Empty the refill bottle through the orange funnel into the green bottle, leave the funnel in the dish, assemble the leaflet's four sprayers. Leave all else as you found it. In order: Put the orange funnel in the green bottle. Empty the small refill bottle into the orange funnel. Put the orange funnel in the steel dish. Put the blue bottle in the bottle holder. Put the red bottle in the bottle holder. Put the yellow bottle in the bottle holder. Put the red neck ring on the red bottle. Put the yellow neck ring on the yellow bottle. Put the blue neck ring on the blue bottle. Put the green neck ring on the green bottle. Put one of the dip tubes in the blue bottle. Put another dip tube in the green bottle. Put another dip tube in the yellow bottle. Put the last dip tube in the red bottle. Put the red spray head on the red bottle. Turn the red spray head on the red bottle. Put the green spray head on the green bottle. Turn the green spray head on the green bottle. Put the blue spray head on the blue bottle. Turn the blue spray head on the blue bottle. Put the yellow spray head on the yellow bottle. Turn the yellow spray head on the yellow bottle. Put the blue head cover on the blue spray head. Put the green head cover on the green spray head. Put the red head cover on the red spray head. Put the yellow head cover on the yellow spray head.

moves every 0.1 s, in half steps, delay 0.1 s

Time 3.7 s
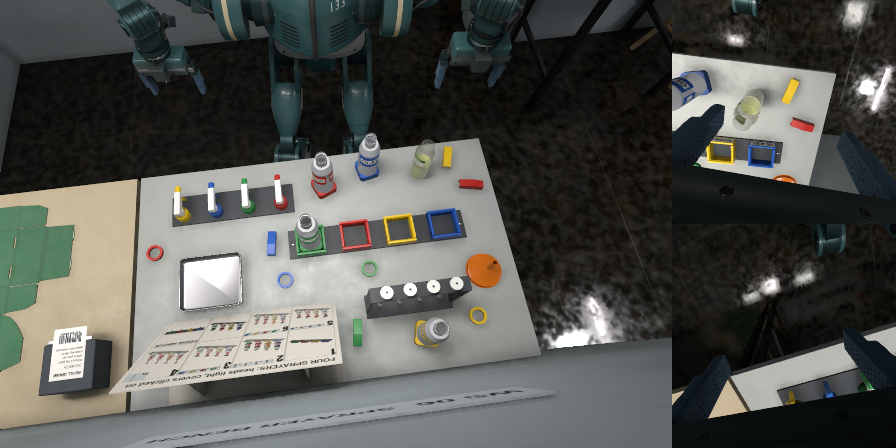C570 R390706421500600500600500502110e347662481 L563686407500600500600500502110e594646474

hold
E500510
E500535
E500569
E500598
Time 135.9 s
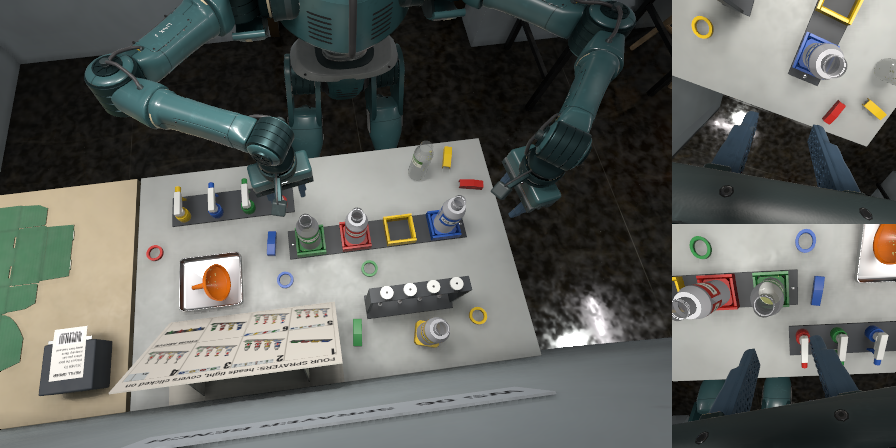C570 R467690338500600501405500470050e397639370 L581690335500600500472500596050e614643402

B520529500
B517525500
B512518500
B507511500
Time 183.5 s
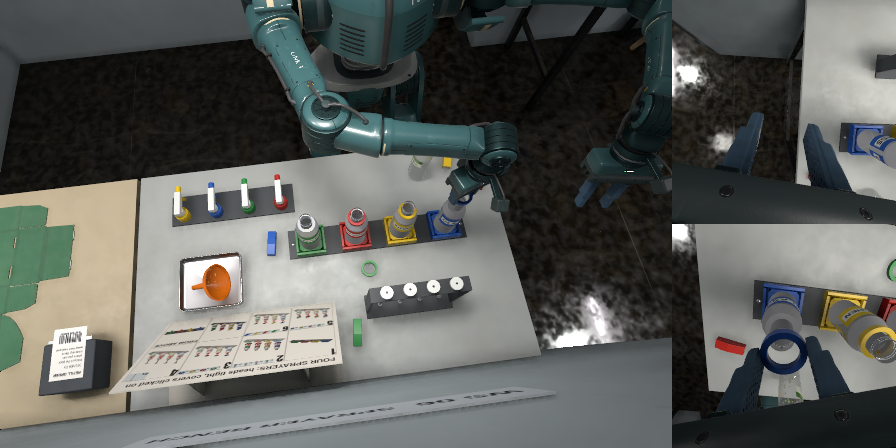C570 R561704346500600500411500454042e486647355 L622689334499595470400500504040e644640423

hold
hold
R500502500
R500504502
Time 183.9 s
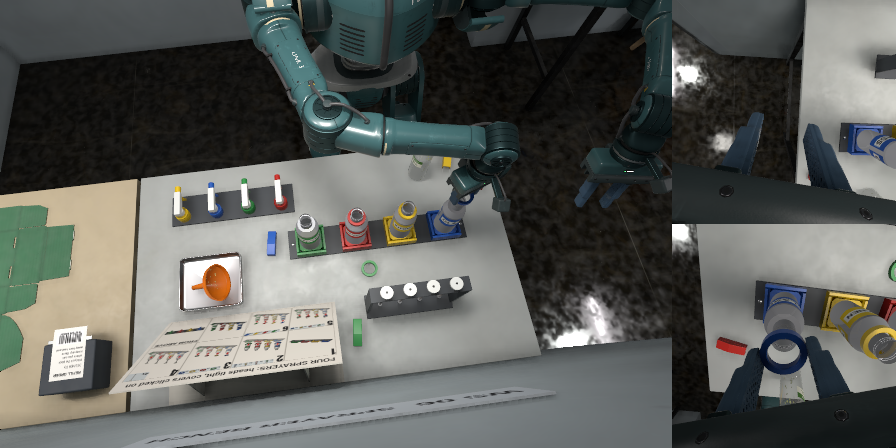C570 R562704346500600500411500454042e487647355 L622689334499595470400500504040e644640423

R500506502
R500508500
R500510500
R500510500
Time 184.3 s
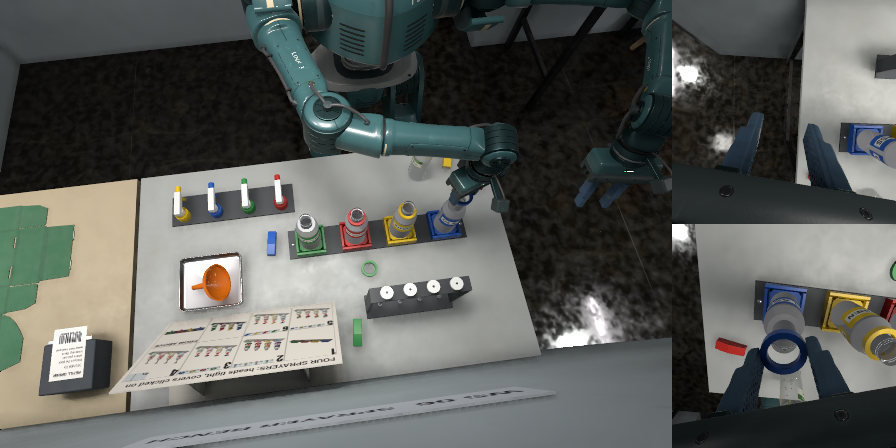C570 R562706346500600500411500454042e487647355 L622689334499595470400500504040e644640423

R500510500
R500510500
R500512500
R500512500
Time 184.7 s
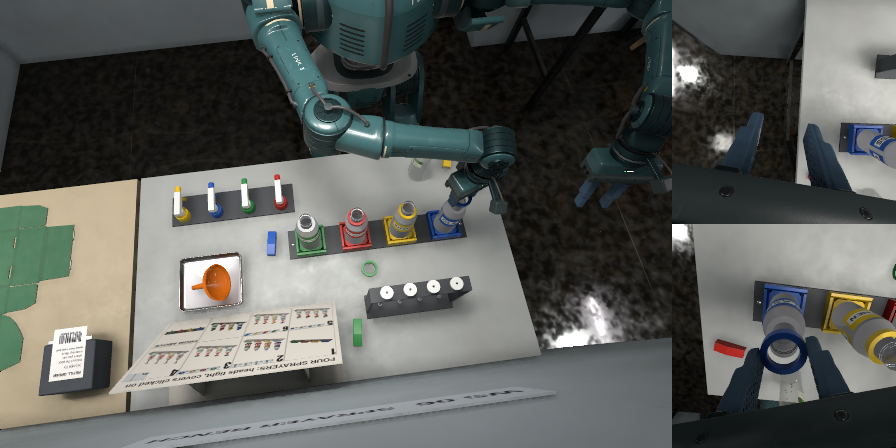C570 R562708346500600500411500454042e487648355 L622689334499595470400500504040e644640423

R498512500
R498510500
R498510500
R500510502
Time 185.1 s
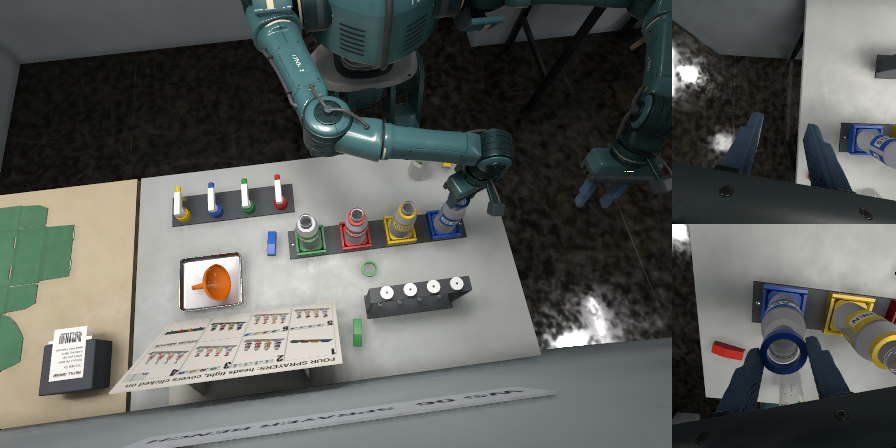C570 R561710346500600500411500454042e487650355 L622689334499595470400500504040e644640423

R500510502
R500510502
R500510500
R500510500
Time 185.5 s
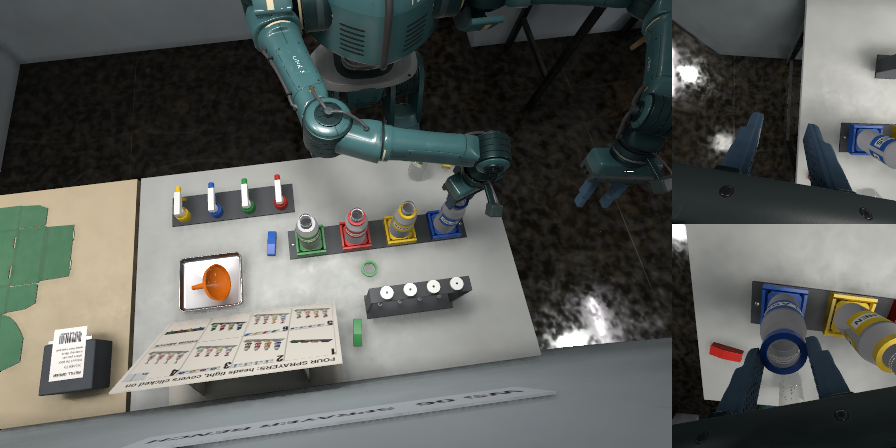C570 R561712346500600500411500454042e487651355 L622689334499595470400500504040e644640423

R500510500
R500510500
R500512498
R502512498
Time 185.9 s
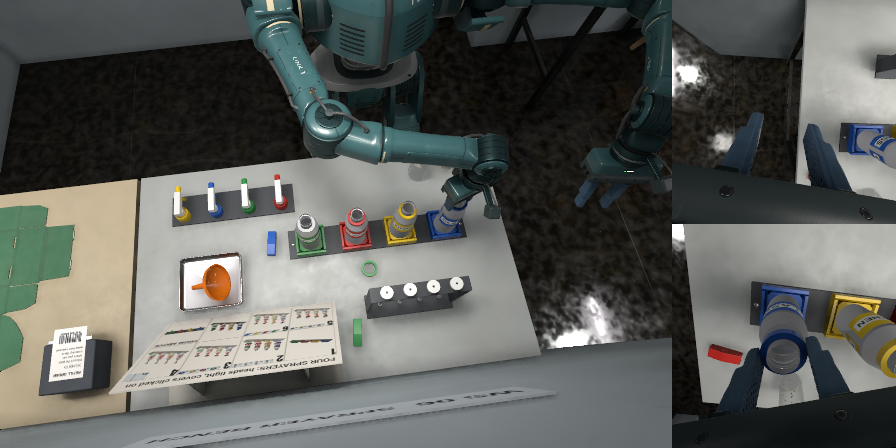C570 R561715346500600500411500454042e487652355 L622689334499595470400500504040e644640423

R500512500
R500510500
R498510500
R500508500
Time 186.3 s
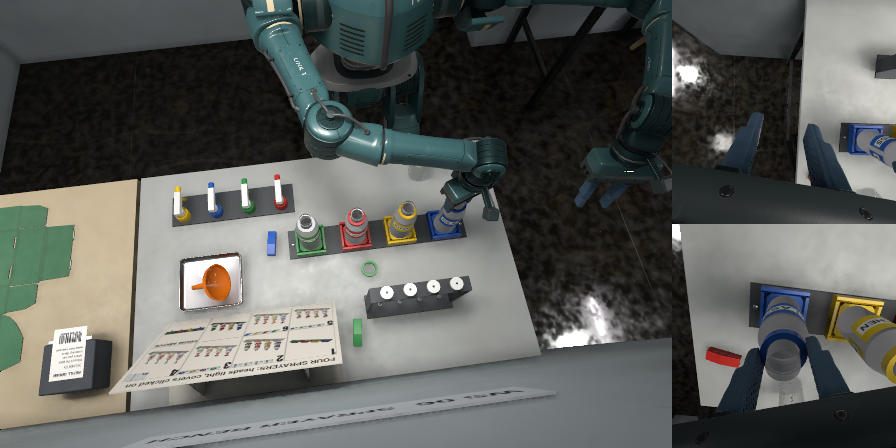C570 R562717346500600500411500454042e487653356 L622689334499595470400500504040e644640423

R500500500
hold
hold
hold
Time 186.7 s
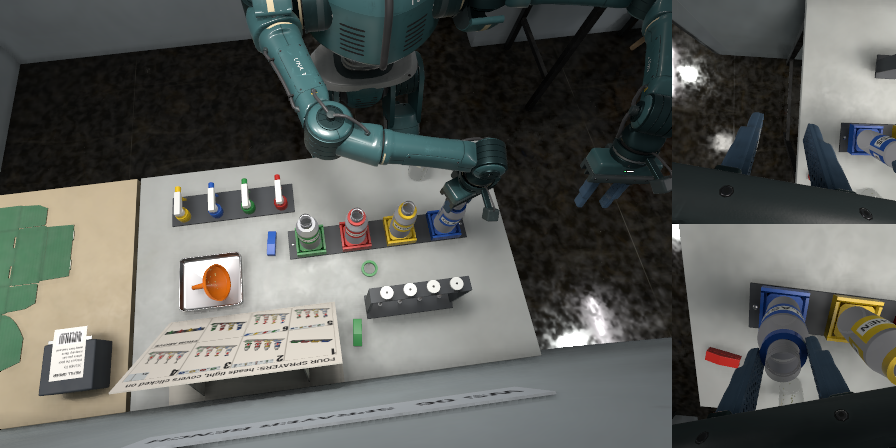C570 R561717346500600500411500454042e487653356 L622689334499595470400500504040e644640423

hold
hold
R500500500500500500514
hold
